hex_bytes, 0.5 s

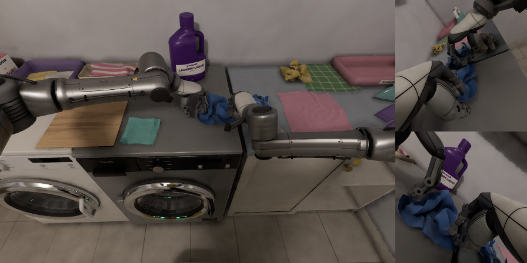R 137 504 535, -4 90 43, -9 -43 90, 19, tips 16 35 133, 25 68 135, 7 71 135, -11 69 131. L -10 491 520, 5 100 2, -90 6 -43, 28, tips 15 -29 134, 25 -73 135, 7 -73 135, -11 -73 131. Base. Head 0 49. Camera 551, 0 76 66, 100 0 0

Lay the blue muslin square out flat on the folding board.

800800800800800800D448017FE8047FA7F68088007F77FE8008008007FF8028047FE80180CBAD800800800800800800800800800800800800800800800800800
